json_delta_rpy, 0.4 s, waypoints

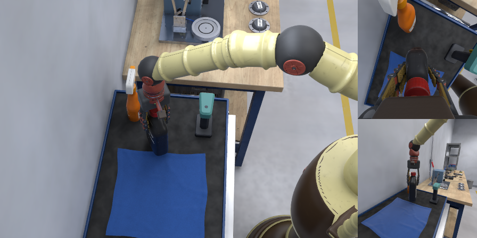R 624 362 170, 1 0 -100, -32 -95 0, 57. Camera 25 773 1344, 40 -35 -85, -64 -77 1

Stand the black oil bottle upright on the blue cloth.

{"arm": {"position": {"x": -63.5, "y": 135.2, "z": 1.1}, "rotation": {"roll": 0.2, "pitch": 0.2, "yaw": -20.7}, "grip": 0.36}}
